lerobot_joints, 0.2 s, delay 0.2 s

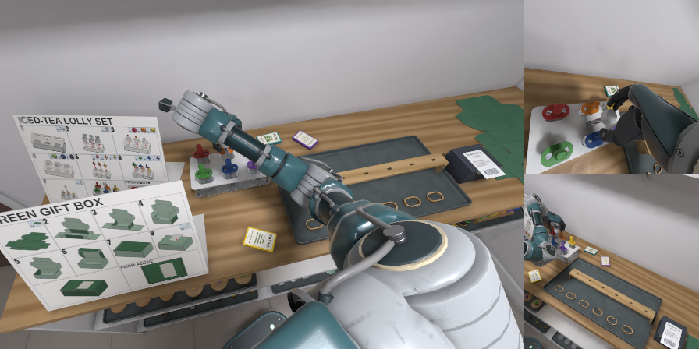R joints 38 25 -31 96 2 -112 77, 588 -229 1067, 0 0 -100, 51 -86 0, 46, tips 16 16 124, 24 77 126, 6 77 125, -10 40 66, -21 39 59. Torso joints 878. Base. Head -34 54. Camera 115 -44 1589, 48 -33 -82, -57 -82 0
{"j1.pos": 38.1, "j2.pos": 25.2, "j3.pos": -31.4, "j4.pos": 95.6, "j5.pos": 1.5, "j6.pos": -111.6, "j7.pos": 77.0, "grip.pos": 48, "thumb_x.pos": 15.5, "thumb_y.pos": 16.0, "thumb_z.pos": 124.2, "index_x.pos": 23.8, "index_y.pos": 77.2, "index_z.pos": 125.6, "middle_x.pos": 6.5, "middle_y.pos": 77.5, "middle_z.pos": 125.4, "ring_x.pos": -10.1, "ring_y.pos": 40.4, "ring_z.pos": 65.7, "little_x.pos": -21.2, "little_y.pos": 39.1, "little_z.pos": 59.3, "t1.pos": 877.7, "forward.pos": 0.0, "left.pos": 0.0, "turn_left.pos": 0.0, "pan.pos": -34.5, "tilt.pos": 54.4}

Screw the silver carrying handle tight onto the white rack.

{"j1.pos": 33.3, "j2.pos": 37.1, "j3.pos": -29.9, "j4.pos": 103.8, "j5.pos": 19.8, "j6.pos": -89.7, "j7.pos": 51.0, "grip.pos": 48, "thumb_x.pos": 15.5, "thumb_y.pos": 16.0, "thumb_z.pos": 124.2, "index_x.pos": 24.0, "index_y.pos": 77.7, "index_z.pos": 125.6, "middle_x.pos": 6.4, "middle_y.pos": 77.5, "middle_z.pos": 125.4, "ring_x.pos": -10.1, "ring_y.pos": 40.5, "ring_z.pos": 65.9, "little_x.pos": -21.0, "little_y.pos": 39.1, "little_z.pos": 59.4, "t1.pos": 877.6, "forward.pos": 0.0, "left.pos": 0.0, "turn_left.pos": 0.0, "pan.pos": -34.4, "tilt.pos": 54.4}
